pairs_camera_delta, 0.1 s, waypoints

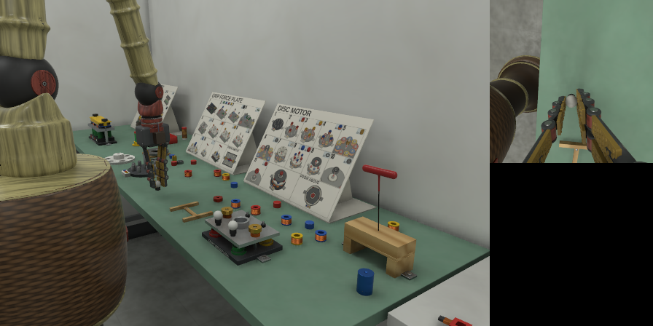R -276 56 1233, 2 96 29, 74 -21 64, 19. Base. Camera 449, -1 -96 -28

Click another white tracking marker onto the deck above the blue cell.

position x=+31 y=-12 z=-37 rotation rx=-0.6 ry=-5.8 rz=-1.5 grip=-19 | base forward=+0 left=+0 turn_left=+0.0
